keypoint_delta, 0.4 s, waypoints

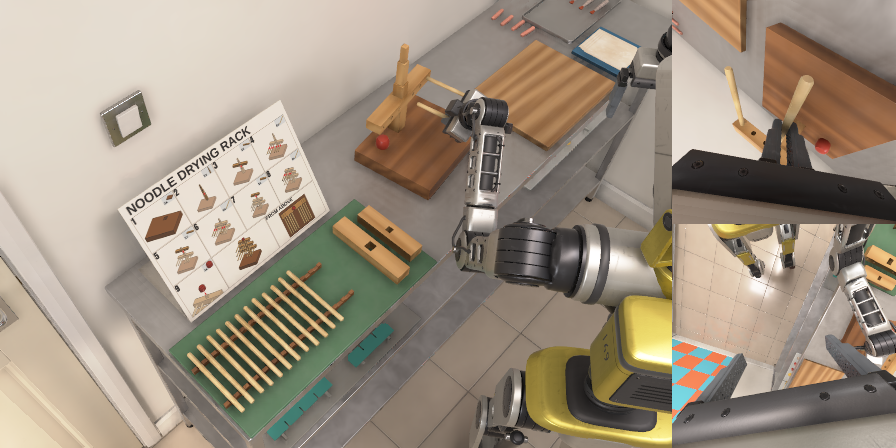R 546 809 829, 0 100 0, -99 0 17, 110. L 272 1109 1120, -25 72 65, -51 48 -71, 9. Base. Camera 1253, 0 81 59, 100 0 0

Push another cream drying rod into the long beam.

R500500500500500500500500500 L520501559507495510498503497 B500500500
